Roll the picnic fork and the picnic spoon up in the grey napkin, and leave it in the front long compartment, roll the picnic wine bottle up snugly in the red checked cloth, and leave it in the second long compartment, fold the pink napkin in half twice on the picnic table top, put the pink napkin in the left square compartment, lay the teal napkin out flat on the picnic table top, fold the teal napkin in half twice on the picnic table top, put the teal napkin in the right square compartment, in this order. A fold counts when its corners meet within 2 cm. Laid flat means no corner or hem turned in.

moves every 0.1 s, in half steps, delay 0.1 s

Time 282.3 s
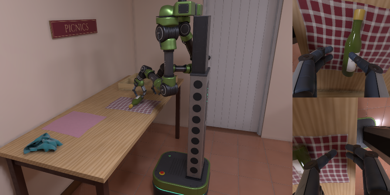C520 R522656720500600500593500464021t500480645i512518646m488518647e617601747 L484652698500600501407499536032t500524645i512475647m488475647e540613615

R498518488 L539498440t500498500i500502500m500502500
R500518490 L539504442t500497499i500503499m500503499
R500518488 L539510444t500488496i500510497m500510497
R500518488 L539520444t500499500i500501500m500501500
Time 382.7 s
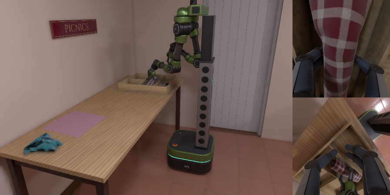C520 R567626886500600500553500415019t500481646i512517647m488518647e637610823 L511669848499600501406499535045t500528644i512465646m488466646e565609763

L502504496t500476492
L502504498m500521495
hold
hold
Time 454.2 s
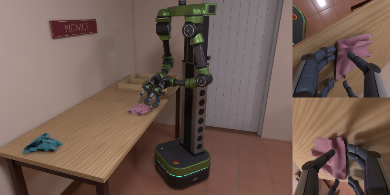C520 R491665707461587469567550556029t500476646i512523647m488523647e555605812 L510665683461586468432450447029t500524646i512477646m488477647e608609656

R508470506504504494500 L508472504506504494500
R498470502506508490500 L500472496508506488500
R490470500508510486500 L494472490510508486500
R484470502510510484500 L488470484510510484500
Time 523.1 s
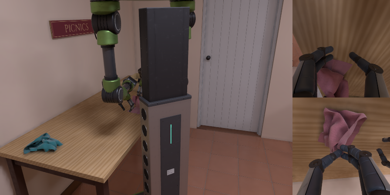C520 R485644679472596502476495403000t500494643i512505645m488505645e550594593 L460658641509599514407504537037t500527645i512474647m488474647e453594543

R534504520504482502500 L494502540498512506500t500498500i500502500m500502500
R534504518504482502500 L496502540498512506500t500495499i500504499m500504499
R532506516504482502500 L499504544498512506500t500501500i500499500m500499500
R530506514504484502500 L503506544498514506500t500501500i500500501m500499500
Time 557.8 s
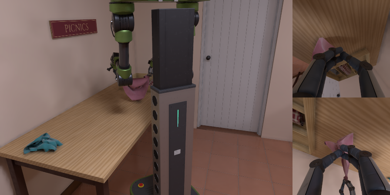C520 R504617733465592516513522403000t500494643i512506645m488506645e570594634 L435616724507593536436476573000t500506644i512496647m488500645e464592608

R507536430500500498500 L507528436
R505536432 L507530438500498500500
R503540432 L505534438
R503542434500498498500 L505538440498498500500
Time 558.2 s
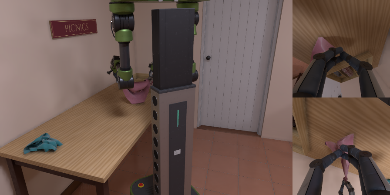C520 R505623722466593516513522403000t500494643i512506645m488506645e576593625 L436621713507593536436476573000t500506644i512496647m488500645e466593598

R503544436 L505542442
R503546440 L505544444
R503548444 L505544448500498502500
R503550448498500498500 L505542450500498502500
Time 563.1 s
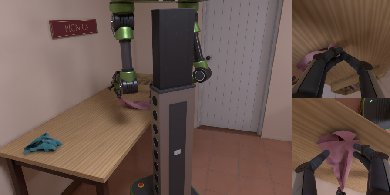C520 R508657691472595514516519403059t500462646i512538646m488537647e595588617 L439646688502595532434478571000t500506644i512496647m488500645e473592575

R516486504494500506500 L504472512498500506500
R522478512494502510500 L506460520498498508500
R530466522492502510500 L508446528498498508500
R538456534492502512500 L510430534498496508500
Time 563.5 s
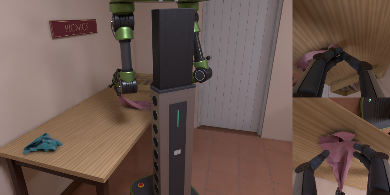C520 R510654692468594511515516402059t500461646i512538646m488537647e594587612 L439641690499595531434476571000t500506644i512496647m488500645e471593577

R546446541492502512500 L512420540498496508500
R551442549492502512500 L515408546498496508500
R553438555492502512500 L515402548498498508500
R553440561492502512500 L515396548498498508500
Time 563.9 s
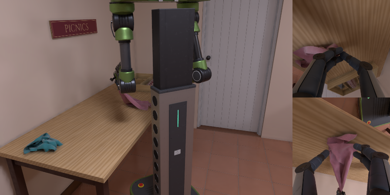C520 R518646699462592507512512401059t500461646i512538646m488537647e587587606 L441628697494595530434474570000t500506644i512496647m488500645e469594586

R551442561492502512500 L515396546498498508500
R543446560492502512500 L512398540498496508500
R535450554492502512500 L510402536498496508500
R527452552492502510500 L510408530498496508500
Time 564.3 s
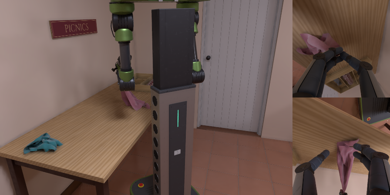C520 R526636709455589503510508401059t500461646i512538646m488537647e576589609 L443611705489595528434471569000t500505644i512496647m488500645e468593598

R521456552492502510500 L508410528498498510500
R517460552492502508500 L508414528498498510500
R515462552490500508500 L508416528498498508500
R511462554490500508500 L506416528498498508500
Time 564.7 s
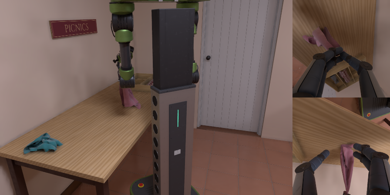C520 R529629718450587499509504400059t500461646i512538646m488537647e572592618 L445596710483595527435468569000t500505644i512496647m488500645e468592609

R509464554490502508500 L504414528498498508500
R505464556492502508500 L502414528498498508500
R503464556492502510500 L500414528498498508500
R501462556492502510500 L502414526498498508500
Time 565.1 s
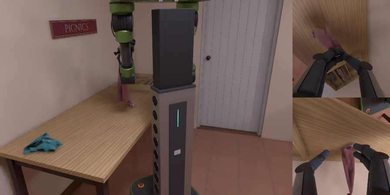C520 R530623728446584495508499400059t500461646i512538646m488537647e569594630 L445582715478594526435466568000t500505644i512496647m488500645e469588622

R499464558490502510500 L502414524498498508500
R495464558490502508500 L502414524498498508500
R491464558490502508500 L500416522498498510500
R487468554492502508500 L498418518498498508500
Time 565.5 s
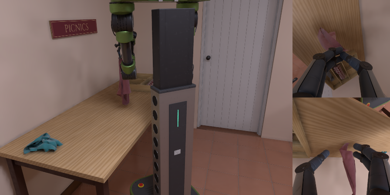C520 R530618737441580490507493400059t500461646i512538646m488537647e568593643 L445568720474593525436464568000t500505644i512496647m488500645e470583634

R487472550494502508500 L498424516498498508500
R487476544494500506500 L498434512
R488480536494500506500 L498446508500498506500
R490484528 L498456506
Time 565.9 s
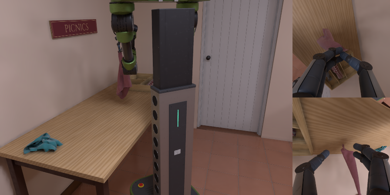C520 R527613746438577487507489401059t500461646i512538646m488537647e568592653 L445556723470592523437462568000t500505644i512496647m488500645e471577643

R492488520 L498466502
R494492512 L500478500500500502500
hold
hold
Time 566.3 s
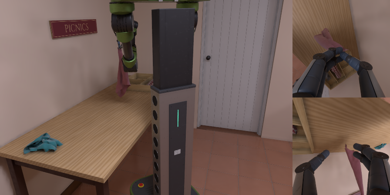C520 R526612750437576486507488401059t500461646i512538646m488537647e568591657 L445551724468592523437461567000t500505644i512496647m488500645e471575646

hold
hold
hold
hold
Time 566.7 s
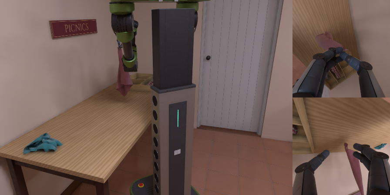C520 R526612750437576486507488401059t500461646i512538646m488537647e568591657 L445551724468592523437461567000t500505644i512496647m488500645e471575646

hold
hold
hold
hold
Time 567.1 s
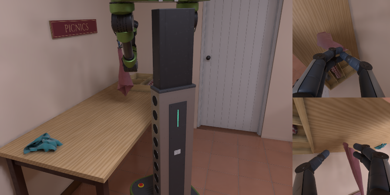C520 R526612750437576486507488401059t500461646i512538646m488537647e568591657 L445551724468592523437461567000t500505644i512496647m488500645e471575646

hold
hold
hold
hold
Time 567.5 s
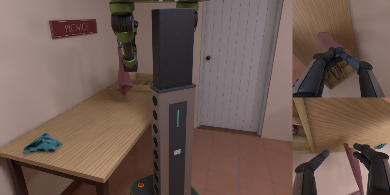C520 R526612750437576486507488401059t500461646i512538646m488537647e568591657 L445551724468592523437461567000t500505644i512496647m488500645e471575646

hold
hold
hold
hold
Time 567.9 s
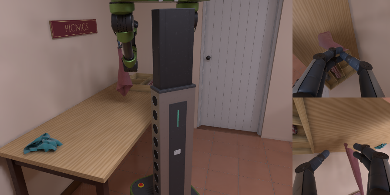C520 R526612750437576486507488401059t500461646i512538646m488537647e568591657 L445551724468592523437461567000t500505644i512496647m488500645e471575646

hold
hold
hold
hold
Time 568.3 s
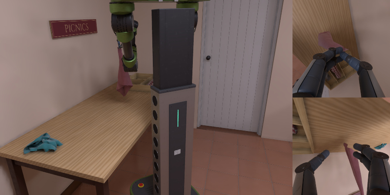C520 R526612750437576486507488401059t500461646i512538646m488537647e568591657 L445551724468592523437461567000t500505644i512496647m488500645e471575646

hold
hold
hold
hold
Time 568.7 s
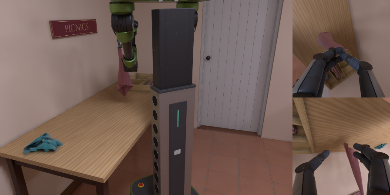C520 R526612750437576486507488401059t500461646i512538646m488537647e568591657 L445551724468592523437461567000t500505644i512496647m488500645e471575646

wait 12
R500498496500502502500t500503500i500496500m500497500 L498502498500498496500
R498496494t500504500i500497500 L500504500502494492500
R498496492t500503500 L500508502506488488500
R496496490500502500500t500505500i500497500m500496500 L502510502508484484500
R496496490500504500500t500501500i500499500m500499500 L502514504512480480500
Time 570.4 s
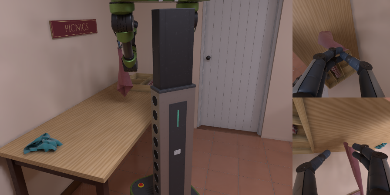C520 R526611750436576487506488401054t500464646i512535646m488535647e568591656 L445552725471593523433463564000t500505644i512496647m488500645e471574647

R494496488t500499500 L504514506514476478500
R492496488502506500500t500498500 L506514510516472474500
R492494486502506502500 L508512512518470472500
R490494484502506502500 L506510514522468472500
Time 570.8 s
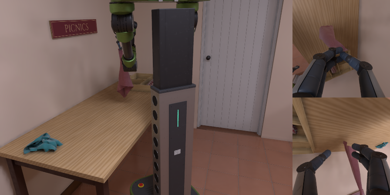C520 R525611748436576489504489401052t500465646i512534646m488534647e568592654 L446555726480594527420468551000t500505644i512496647m488500645e470574647

R490494482502506502500 L506506514524466474500
R490494482502506502500 L504502514524466474500
R490492482502508502500 L504498514524468474500
R490492482502508502500 L504496516526468476500
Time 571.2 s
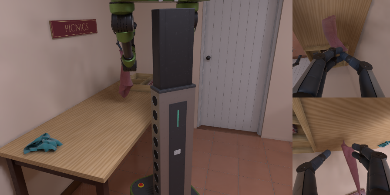C520 R524610746434575492500490401053t500465646i512534646m488534647e568593650 L448556730488592536408476531000t500505644i512496647m488500645e469574648

R488492482500508502500 L506494516528468476500
R488492480500508502500 L506494514530468478500
R490492480502508502500 L506494510530468478500
R490494480502508500500 L504496504530468478500
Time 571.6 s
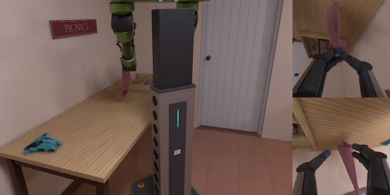C520 R522609743433574495495490401053t500465646i512534646m488534647e568593646 L449555733493587549401486510000t500505644i512495648m488500645e469574647

R490492482502508500500 L504500500530468478500
R488492480502508502500 L504504494532468478500
R488492480502508502500 L502506490532468478500
R488492482502508502500 L500504488532468480500
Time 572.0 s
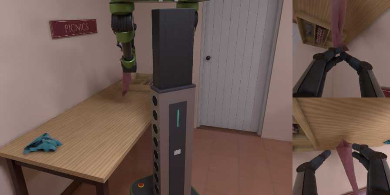C520 R520608741433574500491491401053t500465646i512534646m488534647e568593642 L450555734493578562400499490000t500505644i512495648m488500645e470577643

R488494482502508502500 L498502486530468480500
R488494482502508502500 L496500486532470480500
R488494482502508502500 L492498488532470480500
R488494482502508502500 L492498490532470478500
